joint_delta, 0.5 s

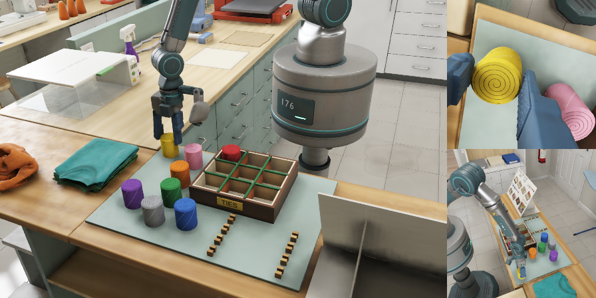R joints 20 48 107 0 25 -40, 522 -178 68, -1 0 -100, -34 94 0, 51. Torso joints 355. Base. Camera 1172 685 703, -59 -60 -53, -70 72 -4

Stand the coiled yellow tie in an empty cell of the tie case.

R478406551501542483492 B500500500
